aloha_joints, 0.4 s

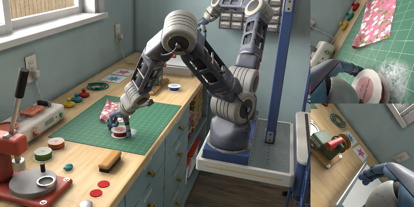R joints -78 -43 -118 73 -9 60 -53, 503 -621 1127, 0 -1 -100, 100 1 0, 60, tips 13 3 104, 20 76 105, 6 75 106, -8 34 55. L joints 59 38 55 134 -142 11 99, 620 164 900, 0 0 -100, -93 37 0, 81, tips 12 10 103, 20 -88 105, 5 -90 106, -8 -34 55. Torso joints 524. Camera 73 1347 1533, 30 -88 -37, -94 -33 1
[1.033, 0.666, 0.951, 2.335, -2.470, 0.191, 1.726, 1.00, 0.012, 0.010, 0.103, 0.020, -0.088, 0.105, 0.005, -0.090, 0.106, -0.008, -0.034, 0.055, -1.365, -0.752, -2.053, 1.273, -0.154, 1.041, -0.929, 0.75, 0.013, 0.003, 0.104, 0.020, 0.076, 0.105, 0.006, 0.075, 0.106, -0.008, 0.034, 0.055, 0.524]

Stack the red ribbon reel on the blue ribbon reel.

[1.032, 0.665, 0.950, 2.336, -2.474, 0.191, 1.730, 0.80, 0.012, -0.001, 0.104, 0.020, -0.076, 0.105, 0.005, -0.077, 0.105, -0.008, -0.033, 0.055, -1.365, -0.752, -2.053, 1.274, -0.154, 1.040, -0.929, 0.75, 0.013, 0.002, 0.104, 0.020, 0.076, 0.106, 0.006, 0.075, 0.106, -0.008, 0.034, 0.056, 0.524]
